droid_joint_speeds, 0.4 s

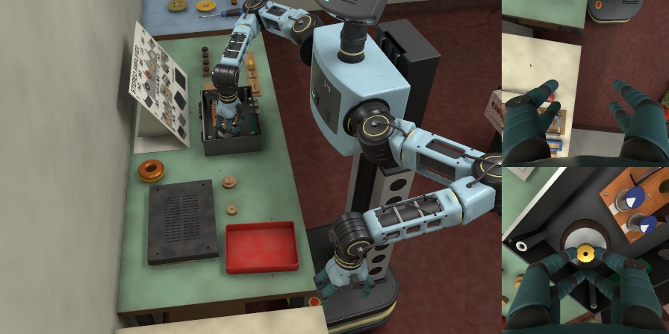R joints 56 75 -75 134 71 -83 -162, 334 -248 890, 0 0 -100, -74 -67 0, 20, tips 19 -17 131, 19 18 131, -19 7 128, -19 -6 128. L joints 69 126 -74 129 98 -81 3, 247 479 1001, 0 0 -100, -100 2 0, 76, tips 19 46 131, 19 -46 131, -19 -46 131, -19 46 132. Torso joints 720. Base. Camera 561 986 2030, -16 -67 -73, -96 27 -4

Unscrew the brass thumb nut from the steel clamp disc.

[0.01, -0.02, 0.02, 0.00, 0.01, -0.02, 0.14, 0.76, 0.000, -0.029, 0.006, -0.004, 0.045, 0.013, 0.000, 0.020, 0.006, 0.000, -0.018, 0.003, 0.00, 0.00, 0.00, 0.00, 0.00, 0.00, 0.00, 0.33, 0.000, 0.000, 0.000, 0.000, 0.000, 0.000, 0.000, 0.000, 0.000, 0.000, 0.000, 0.000, 0.000, 0.000, 0.000, 0.000]
